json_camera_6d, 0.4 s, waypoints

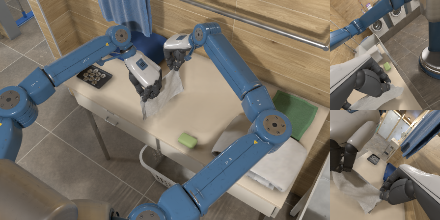R 44 -195 1400, -1 57 82, -79 -51 34, 0, tips 22 58 178, 31 77 179, 6 73 178, -18 70 173, -39 73 155. L -84 -56 1302, 2 59 81, -80 -48 37, 0, tips 20 -55 177, 31 -72 179, 5 -72 178, -18 -70 173, -39 -73 155. Camera 2051, -7 -62 -79
{"right": {"position": [0.044, -0.195, 1.400], "rotation": [-0.613, 0.646, -0.454, -0.790, -0.507, 0.345], "gripper": 0.000, "thumb": [0.022, 0.058, 0.178], "index": [0.031, 0.077, 0.179], "middle": [0.006, 0.073, 0.178], "ring": [-0.018, 0.070, 0.173], "little": [-0.039, 0.073, 0.155]}, "left": {"position": [-0.084, -0.056, 1.302], "rotation": [-0.603, 0.649, -0.465, -0.798, -0.477, 0.368], "gripper": 0.000, "thumb": [0.020, -0.055, 0.177], "index": [0.031, -0.072, 0.179], "middle": [0.005, -0.072, 0.178], "ring": [-0.018, -0.070, 0.173], "little": [-0.039, -0.073, 0.155]}}

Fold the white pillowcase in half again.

{"right": {"position": [0.026, -0.207, 1.409], "rotation": [-0.607, 0.651, -0.457, -0.774, -0.614, 0.153], "gripper": 0.000, "thumb": [0.024, 0.091, 0.164], "index": [0.028, 0.057, 0.171], "middle": [0.006, 0.065, 0.174], "ring": [-0.018, 0.071, 0.173], "little": [-0.039, 0.073, 0.155]}, "left": {"position": [-0.104, -0.068, 1.313], "rotation": [-0.598, 0.654, -0.465, -0.781, -0.342, 0.523], "gripper": 0.000, "thumb": [0.024, -0.086, 0.165], "index": [0.028, -0.054, 0.171], "middle": [0.006, -0.064, 0.174], "ring": [-0.018, -0.071, 0.173], "little": [-0.039, -0.073, 0.155]}}
